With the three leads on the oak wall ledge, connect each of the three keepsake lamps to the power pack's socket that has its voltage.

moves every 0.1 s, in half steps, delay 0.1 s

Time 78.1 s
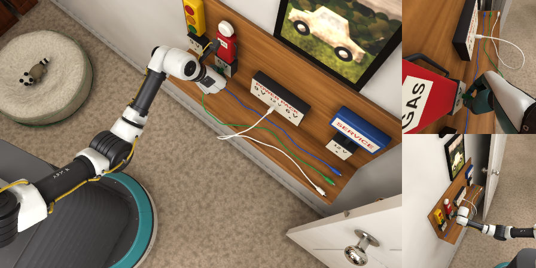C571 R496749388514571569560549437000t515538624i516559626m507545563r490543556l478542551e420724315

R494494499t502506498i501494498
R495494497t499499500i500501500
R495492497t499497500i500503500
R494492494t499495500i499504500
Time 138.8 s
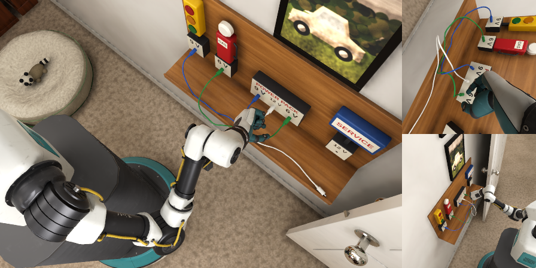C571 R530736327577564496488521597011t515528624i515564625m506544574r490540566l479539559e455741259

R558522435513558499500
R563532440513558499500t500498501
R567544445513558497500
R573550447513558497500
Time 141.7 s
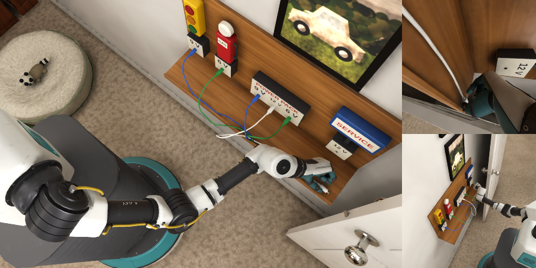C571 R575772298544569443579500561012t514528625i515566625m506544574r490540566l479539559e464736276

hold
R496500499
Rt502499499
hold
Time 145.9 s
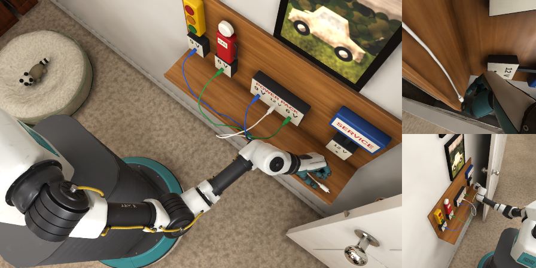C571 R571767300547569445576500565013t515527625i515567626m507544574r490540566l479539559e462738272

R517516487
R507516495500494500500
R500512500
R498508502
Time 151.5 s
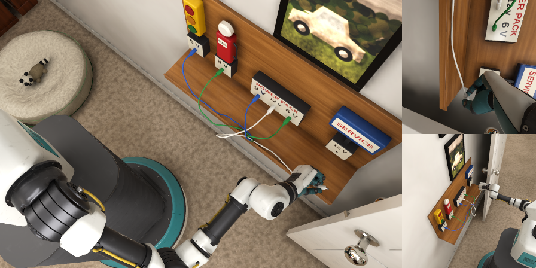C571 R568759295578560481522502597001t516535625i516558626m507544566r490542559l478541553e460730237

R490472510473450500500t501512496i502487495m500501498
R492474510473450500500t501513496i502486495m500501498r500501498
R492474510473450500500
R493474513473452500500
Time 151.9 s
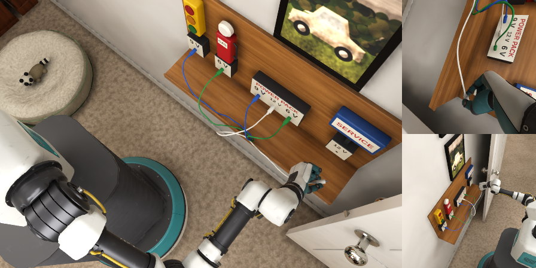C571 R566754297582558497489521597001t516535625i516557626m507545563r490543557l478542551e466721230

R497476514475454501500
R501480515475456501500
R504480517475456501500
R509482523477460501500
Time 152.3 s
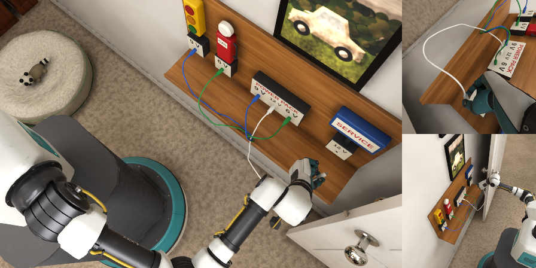C571 R567750301579559514456539581001t516535625i516558626m507545563r490543556l478542551e473715234

R516486528480462500500
R525494534484468500500
R531498538485472501500t501509497i502490497
R524500532488480499500t501510497i502489497
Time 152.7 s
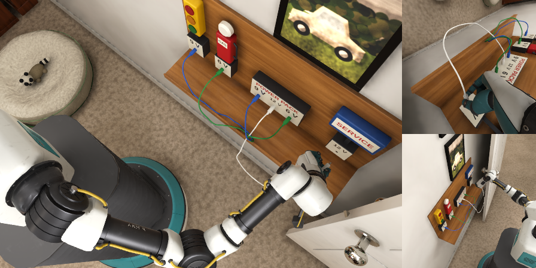C571 R571749307575561525440546565001t516535625i516558626m507545563r490543556l478542551e478717247

R516498522492486500500t501512496i502488496
R506496510496494499500t501511496i502489496
Rt500507498i501492498
Rt500506498i501493498m500499502r500499501l501499501
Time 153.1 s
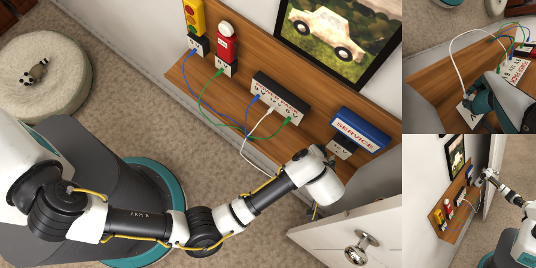C571 R574749311573563528435549558001t516535624i516558626m507545563r490543556l478542551e482716261

Rm500499503r500499502l501499502
hold
Rr500499502
hold
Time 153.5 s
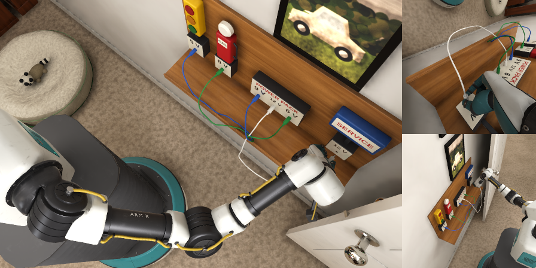C571 R574749311573563528435549558001t515535624i516558626m507544566r490542559l479541553e482716261

hold
hold
hold
hold
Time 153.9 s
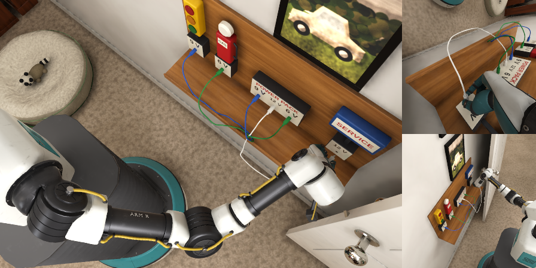C571 R574749311573563528435549558001t515535624i516558626m507544566r490541559l479541553e482716261

hold
hold
hold
hold
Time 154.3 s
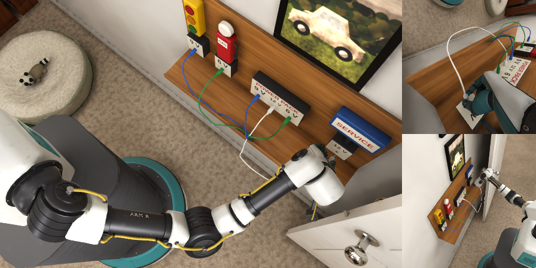C571 R574749311573563528435550558001t515535624i516558626m507544566r490541559l479541553e482716261

hold
hold
hold
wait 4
R502496502496494501500t501508498m500500501
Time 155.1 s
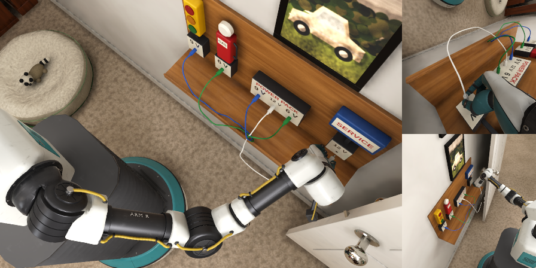C571 R574749311573563528435550558001t515535624i516558626m507544566r490541559l479541553e482716261

R503496507495490503500i501492497
R504496511495492503500r500501499
R504496511i501491497m500500499
R504496509
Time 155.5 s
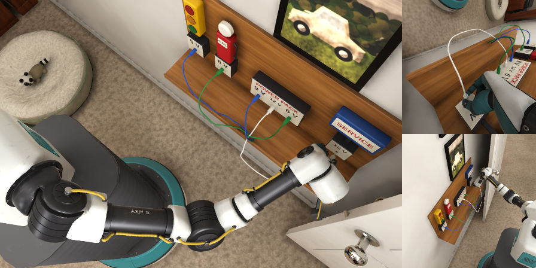C571 R575750312570565530432550553001t516535624i516558626m507544567r490542559l479541553e484714267

R503494507
R503494507
R503496507
hold
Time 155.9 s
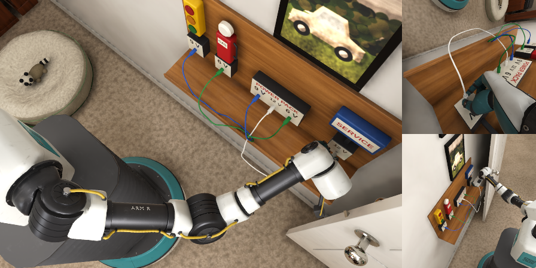C571 R576749314570565530432550553001t516535624i516558626m507544566r490542559l479541553e484713269

Rt500510497i502490497r500500499l500500499
Rt500511497i502489497m500500498r500500498
Rt500512496i502487496l500501498
Rt500513496i502485495r500501498
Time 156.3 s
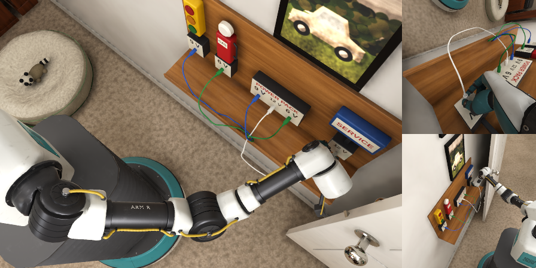C571 R577750314570565529432550553001t516535624i516558626m507544565r490542558l478541553e485713270

Rt500514495i502484494m500501499
Rt500518493i503480492
R501494504t501522491i504476490
R501494506t501523491
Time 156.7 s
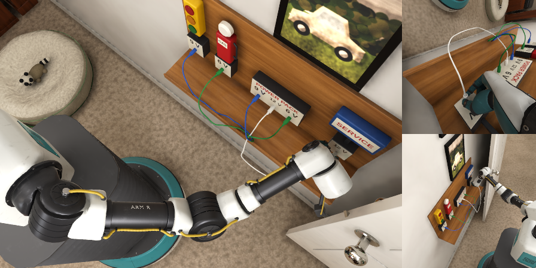C571 R577750314570565529432550553001t516536624i516558626m507545563r490543556l478542551e485713270

R502494509
R502496509i503475489
R502496509
R502494511
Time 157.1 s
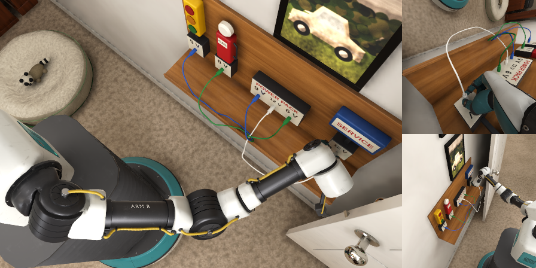C571 R577749314570565529432550553000t516536624i518557626m507545563r490543556l478542551e485712271

R504494511
R506494511
hold
hold
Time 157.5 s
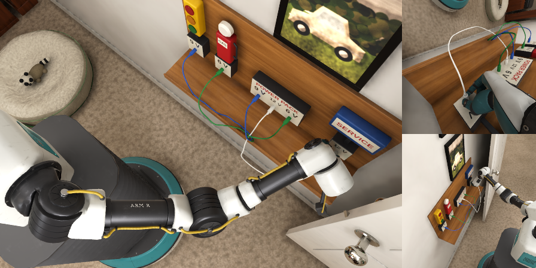C571 R578749315570565529431550553000t516536624i516557626m507545563r490543556l478542551e485711273

hold
hold
R497494503
R496494501t500517494i503481493
R494494499t500506498i501494498
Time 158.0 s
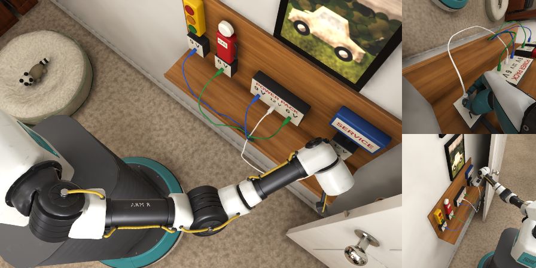C571 R578749315570565529432550553001t516536624i516557626m507545563r490543556l478542551e485711273

R492494498502500500500t500499500i500501500
R492492498t500497500i499503500
R490490498t500496500i499505500
R485486495t499489500i499512499m500499505r500498503l501498502
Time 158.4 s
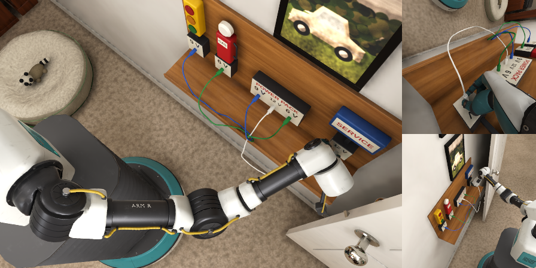C571 R577749315570565530431549553004t516533625i516559626m507545563r490543556l478542551e485712271

R480480489t499492500i499509499m499500504r500497504l501497503
R466470478t500495500m499500505r500498506l500498505
R452462467i500501500l500499504
R449466446t500501500i500499500m500498505r500500503
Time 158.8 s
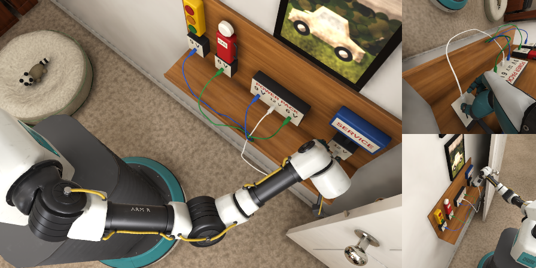C571 R574746313570565530432550553017t515525624i515569625m506545568r490540560l479539554e483714265

R451476428t499495500i500505500r500500502l500500502
R453486416t499489500i500510500m500499504r500500502
R455490416t500489500i500510500r500500502l500500502
R462490432m500500502r500500502
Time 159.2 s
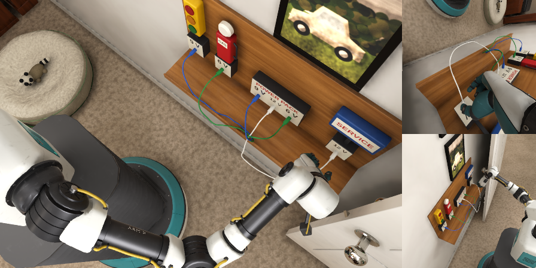C571 R563741298570565529432550554026t515519625i515576626m506543573r490540564l478539558e478706232

R472490451m500500501l501500502
R483494476t500499500
hold
R498496500
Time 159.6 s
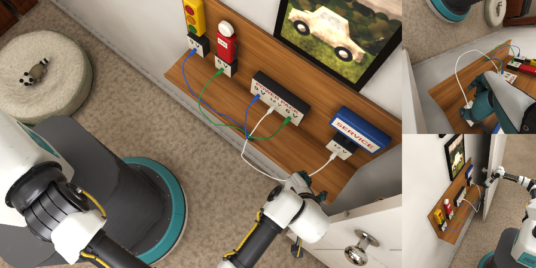C571 R558741289570565530432550554033t515514624i515580626m506543574r490540566l479539560e476690220

hold
hold
hold
hold
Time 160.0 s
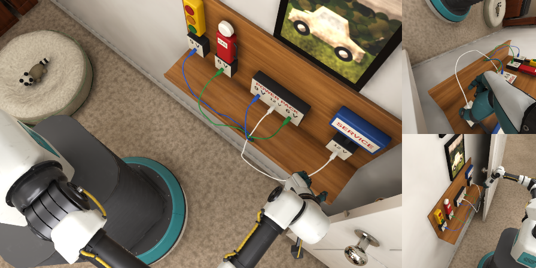C571 R559741289570565530432549554033t515514624i515580626m506543574r490540566l479539560e477690220

hold
hold
hold
hold
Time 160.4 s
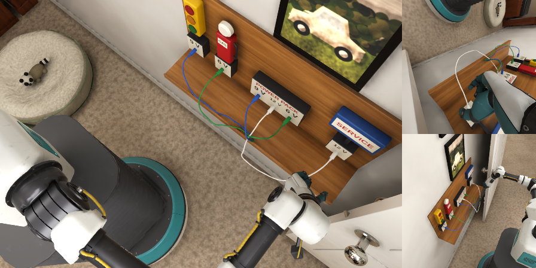C571 R559741289570565530432549554033t515514624i515580626m506543574r490540566l479539560e477690220

hold
hold
hold
hold
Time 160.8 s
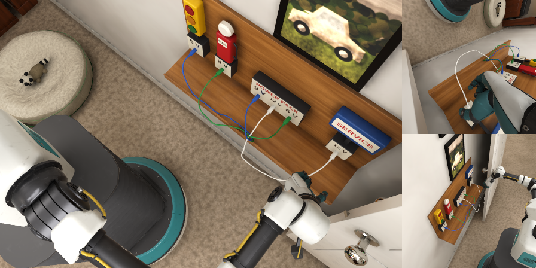C571 R559741289570565530432549554033t515514624i515580626m506543574r490540566l479539560e477690220

done
